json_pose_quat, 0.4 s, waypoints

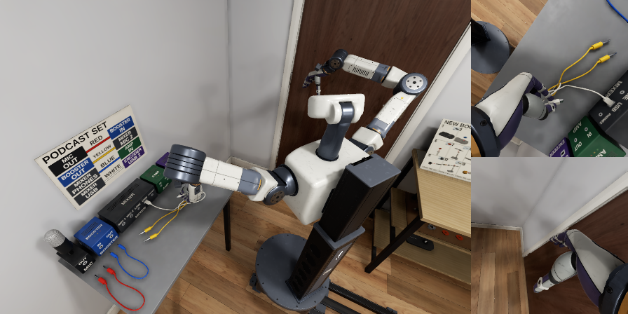R 517 -341 382, 0 0 -100, 100 0 0, 96, tips 15 -12 123, 21 106 124, 4 106 125, -13 107 122, -28 104 102. L 367 495 90, 68 41 -61, 63 10 77, 0, tips 15 -37 124, 16 -55 125, 7 -45 63, -10 -43 56, -22 -41 51. Base. Camera -331 564 939, 66 -33 -68, -45 -89 0
{"right": {"position": [0.517, -0.341, 0.382], "rotation": [0.001, -0.707, -0.708, 0.000], "gripper": 0.096, "thumb": [0.015, -0.012, 0.123], "index": [0.021, 0.106, 0.124], "middle": [0.004, 0.106, 0.125], "ring": [-0.013, 0.107, 0.122], "little": [-0.028, 0.104, 0.102]}, "left": {"position": [0.367, 0.495, 0.090], "rotation": [0.169, 0.532, 0.723, 0.406], "gripper": 0.000, "thumb": [0.015, -0.037, 0.124], "index": [0.016, -0.055, 0.125], "middle": [0.007, -0.045, 0.063], "ring": [-0.010, -0.043, 0.056], "little": [-0.022, -0.041, 0.051]}, "base": [0.000, 0.000, 0.000]}

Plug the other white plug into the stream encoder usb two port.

{"left": {"position": [0.438, 0.446, 0.089], "rotation": [0.362, 0.583, 0.604, 0.404], "thumb": [0.019, -0.062, 0.113], "index": [0.021, -0.032, 0.114], "ring": [-0.011, -0.043, 0.056], "little": [-0.021, -0.041, 0.051]}}
